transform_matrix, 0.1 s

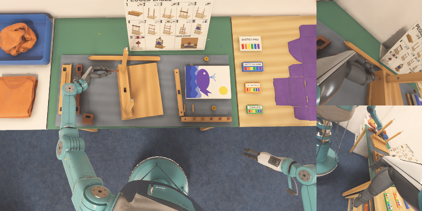R 410 -321 140, 0 0 -100, 16 99 0, 96, tips 15 -12 123, 21 106 124, 4 106 125. L 557 503 74, 51 -83 -23, -68 -55 48, 4, tips 15 -36 124, 24 -55 126, 5 -57 126. Base. Camera 306 129 1154, 16 6 -98, 37 -93 0
right matrix: -0.987 0.158 -0.004 0.410 0.158 0.987 0.000 -0.321 0.004 0.000 -1.000 0.140; gripper: 0.096; thumb: 0.015 -0.012 0.123; index: 0.021 0.106 0.124; middle: 0.004 0.106 0.125
left matrix: 0.523 -0.684 0.508 0.557 0.085 -0.551 -0.830 0.503 0.848 0.477 -0.230 0.074; gripper: 0.004; thumb: 0.015 -0.036 0.124; index: 0.024 -0.055 0.126; middle: 0.005 -0.057 0.126
base: 0.000 0.000 0.000

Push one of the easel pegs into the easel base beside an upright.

left matrix: 0.523 -0.684 0.508 0.558 0.085 -0.551 -0.830 0.501 0.848 0.477 -0.230 0.073; gripper: 0.000; thumb: 0.016 -0.045 0.122; index: 0.023 -0.049 0.124; middle: 0.005 -0.052 0.124
